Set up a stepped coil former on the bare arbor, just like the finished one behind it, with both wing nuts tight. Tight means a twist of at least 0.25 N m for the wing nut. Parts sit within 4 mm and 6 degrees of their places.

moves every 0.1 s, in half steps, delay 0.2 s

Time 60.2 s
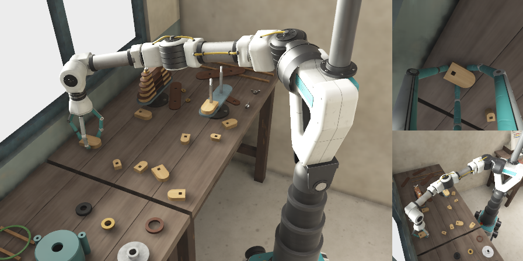C540 R398762553502600500593498462054t500468700i529516700m469517700e487674558

Rt500502499i493497498m506498498
R505496497m506499499
R505490497
R505482497i494498499m506498499
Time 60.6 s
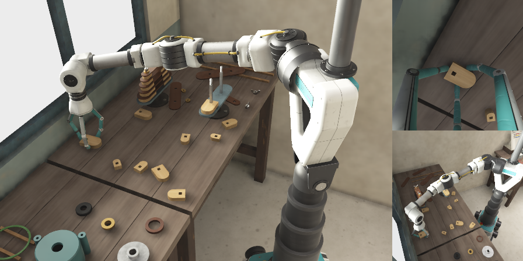C540 R398763553502600500593498462053t500468699i529515699m470516699e487674558

R504472498
R504464498
R505456497
R507456496
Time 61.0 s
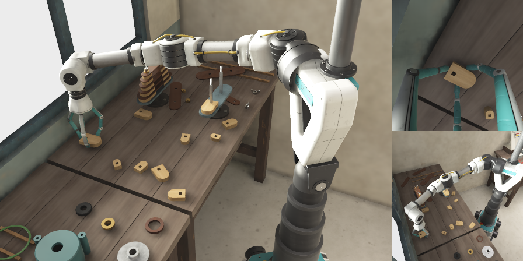C540 R398760553502600501593498462053t500468699i529515699m470516699e487673559

R505468497
hold
hold
hold
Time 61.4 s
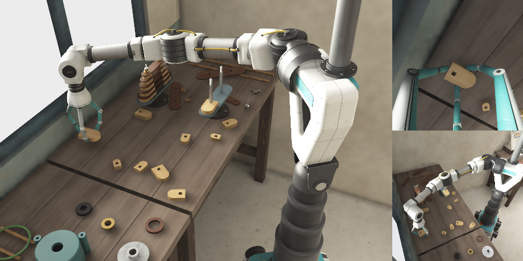C540 R398753553502600501593499462053t500468699i529515699m470516699e488670561

R512490501500498500500
R523476506500494500500
R549446523500486500500i493499499
R578418535500476500500
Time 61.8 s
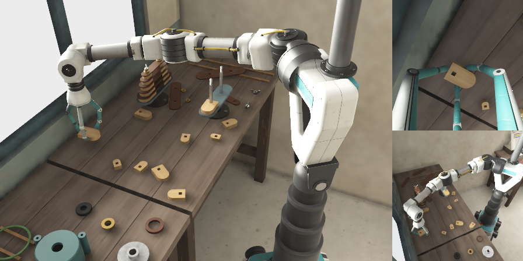C540 R398752553502600501593498463053t500468699i529515699m470516699e488670562

R606396548500466500500
R627388553500460500500i494498499m507499499
R636386558499456498500
R638388559499456498500
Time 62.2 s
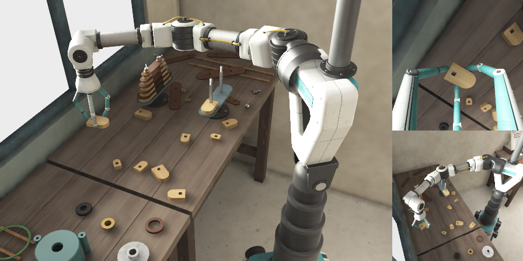C540 R409740559501600501597499475053t500468699i529516699m470516699e498665579

R638396559498454496500
R640408558498454496500i493498499
R640438558500454496500m506498499
R641466560501456497500
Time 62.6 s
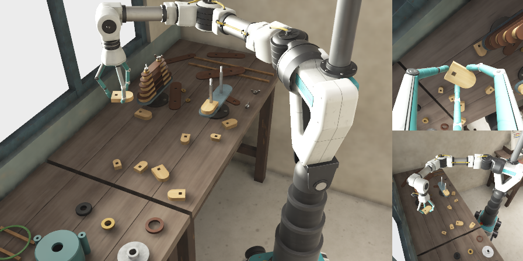C540 R433720570500600502600500502053t500468699i529516699m470516699e518658599

R639490561501456497500
R637498561499456498500
R635500561499456498500
R635502561499456498500e645480522
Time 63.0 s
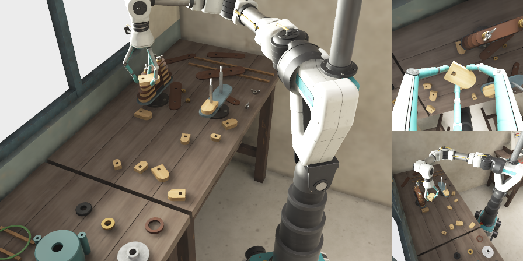C540 R457712581500600503596499529053t500468699i529516699m470516699e542654611

R637500560499456498500
R639500556499456498500
R640500558499456498500
R637500557499456498500e646486479
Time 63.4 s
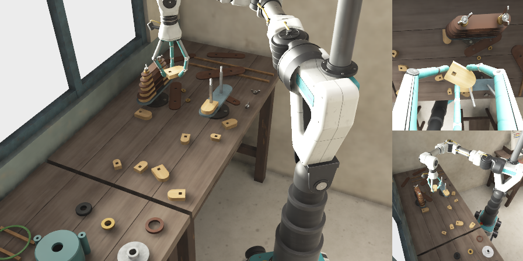C540 R481712593499600502584499554053t500468699i529516699m470516699e568650616

R637498560499456498500e641496470
R634496559499456498500e635502462
R623496555499460498500e618502459
R607498545502464499500e600504459
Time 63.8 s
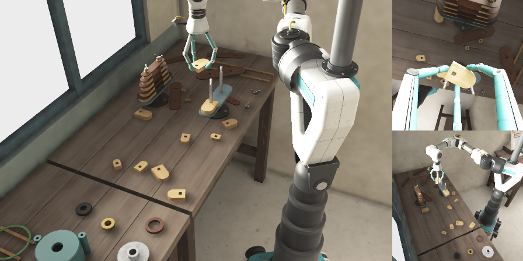C540 R505712604499600502566499575053t500468699i529516699m470516699e596647613

R573506531502476499500i493498498
R543512515501486497500
R517512503499494498500
Ri493498499
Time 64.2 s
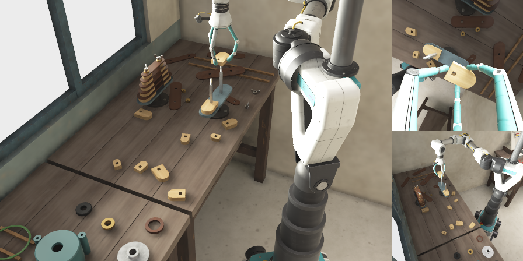C540 R525711613498600502548499588053t500468699i529516699m470516699e616648606

hold
Rm507499499
R499500498
hold
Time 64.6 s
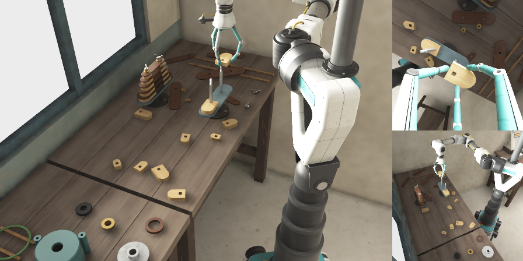C540 R527713613499600502545499589053t500468699i529516699m470516699e618648605

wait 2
Rt500501500
hold
R496502497
Rm506498499
R496502497
hold
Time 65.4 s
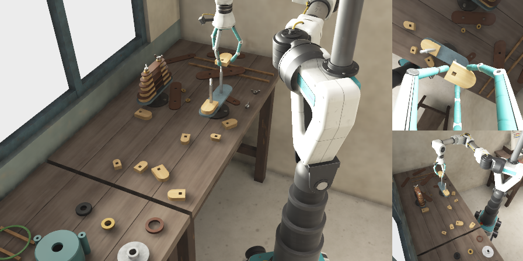C540 R527713613499600502545499589053t500468699i529516699m470516699e617648605

hold
R497506495
R496510493
R496516493
R497518495
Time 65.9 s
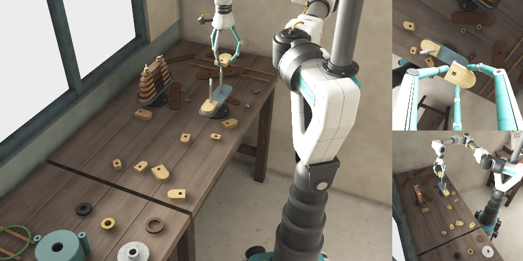C540 R527713613499600502545499589053t500468699i529516699m470516699e617648605

R498518496
R498520496
R498522496
R498528496500498500500
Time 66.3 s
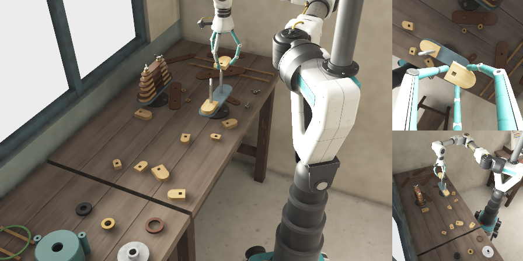C540 R526716613499600501545499589053t500468699i529516699m470516699e617648605

R500530496
R498536496
R499548498e495514503
R501564497t500502500i494497499e493520504
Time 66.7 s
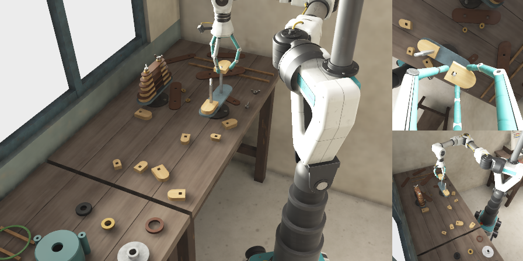C540 R526721613499600501545499590053t500468699i529516699m470516699e616648605

R501576497t500501500m506498499e493520504
R501578497t500504499i494497499m506497499e491516504
R501578497t500505500m505497500e491516504
R501574497t500499501i501501501m499501501e489516505
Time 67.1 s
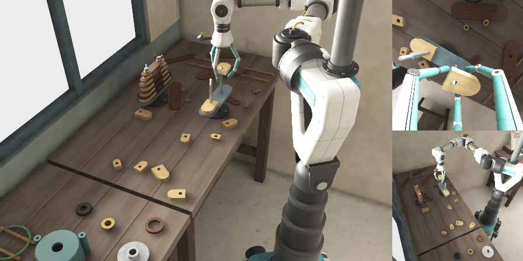C540 R526733612500600501544499590044t500470699i523513698m475514698e616651606

R503560496t500498501i501501501m499501501e493514504
R501542497t500500501i503502502m498501502
R501526497i502501501m500500501
Rt500497500i505503500m496502500
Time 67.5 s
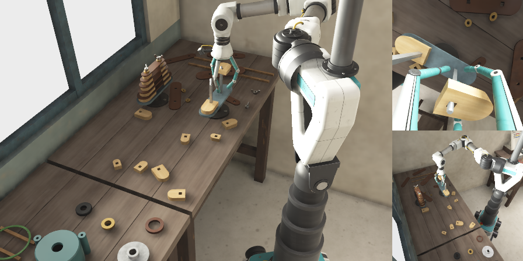C540 R526745612500600501544499590041t500471699i522513699m477514699e615653606

Rt500490500i509505500m491505500
Rt500487500i513507500m488507500
Ri508505500m489507500
Rm492505500
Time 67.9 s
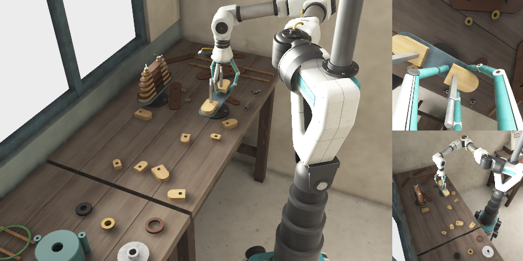C540 R526747612499600501544499590056t500465700i530517699m471517700e614654606

Rm499501500
Rm502499500
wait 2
R501492497m501499500
R502478499
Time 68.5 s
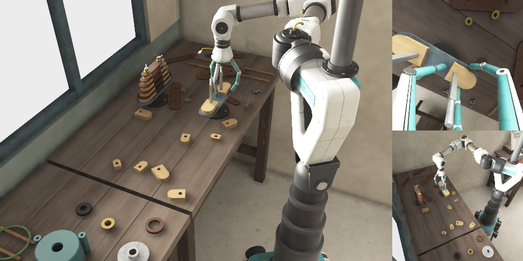C540 R526747612499600501544499590070t500459700i535521699m464521700e614654606

R502448499
R502420499e509488496
R501398497e509488496
R499390498e499486498
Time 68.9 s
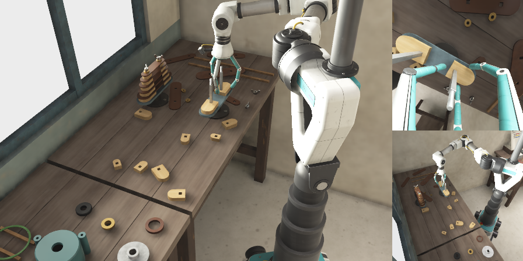C540 R526741613499600501545499590069t500459700i535521699m464521700e615652606

R497390504499502498500e490482503
R495396513e483482506
R493420539496504497500e478486511
R490454570494504496500t500503500i498498500m503499500e466490517
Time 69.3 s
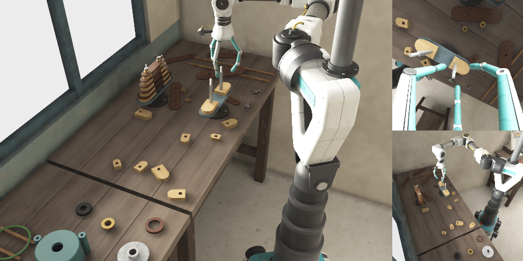C540 R526722613499600501545499589069t500459700i535521699m464521700e617650605

R484506608493508495500t500508500i493496500m507496500e453500523
R482550634493510495500t500502500i497498500m503498500e432506529
R481586647493512495500t500506499i492495499m508495499e422520532
R481602647493512495500t500504500i497498500m503498500e403522534
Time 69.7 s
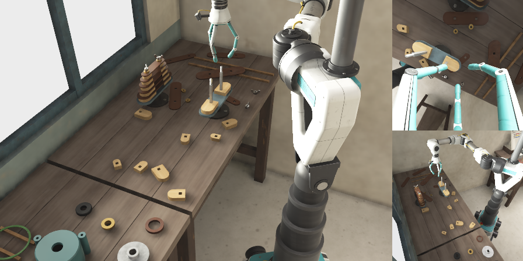C540 R524715627501600497548502588059t500464700i531518700m469518700e612648607

R481612639493510495500t500505500i496498500m503498500e393528533
R482616625496510496500t500502500i497498500m503498500e386530527
R486612594498506496500t500505499i492496498m508495498e402536519
R493606559501504497500t500501500i500500501m501500500
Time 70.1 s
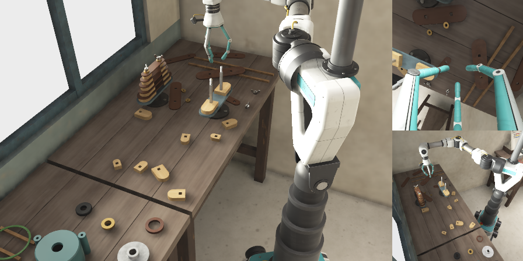C540 R520733653505599490554506584049t500469699i527515699m473516699e596651613

R500578527i503502501m497502501
R504552507t500498501i504502501
R504524498
hold
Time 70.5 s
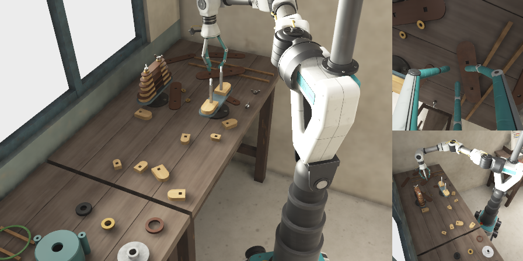C540 R519751663507599488557506582046t500470699i526515700m475515700e582656615

hold
hold
hold
hold
hold
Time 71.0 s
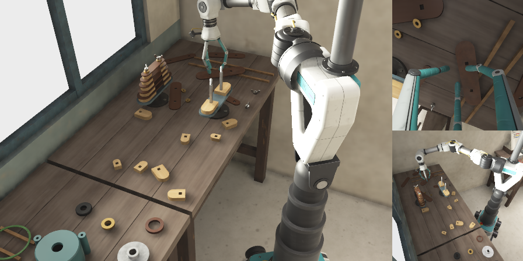C540 R519752663506599489557505582048t500470700i526515700m474515700e582657615

hold
hold
R502500495
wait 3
R499514494
R496526491
R496534491
R499534494
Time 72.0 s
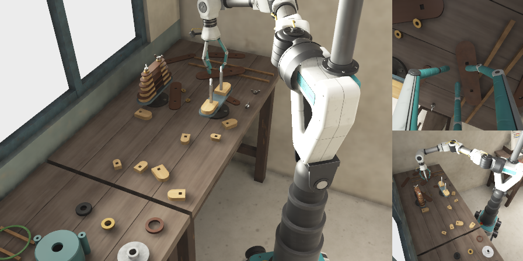C540 R519753663506599489557505582048t500470700i526515700m474515700e582657615

R501528497
R501522497
R501516497
R499512494
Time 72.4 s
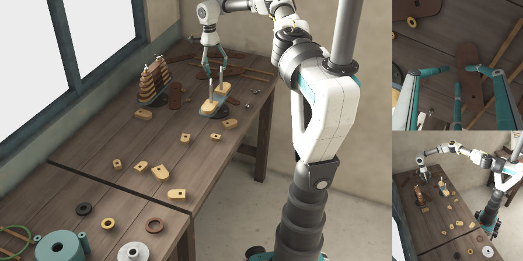C540 R518759662506599489557505582048t500470700i526515700m474515700e580658615

R501508493
R499508489500500500500i503501501
R500506478
R499506467i504500502
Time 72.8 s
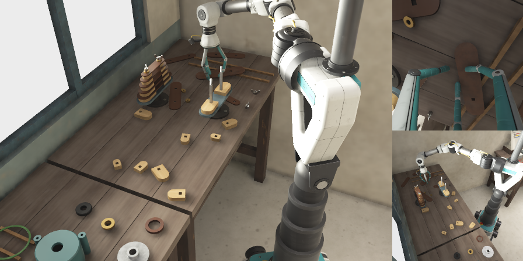C540 R518761663506599490557505582046t500470700i524515698m474515700e579658615

R500506455i504499502
R500506451i504499502e516508496
R500506451i504499502e514506497
R500506455
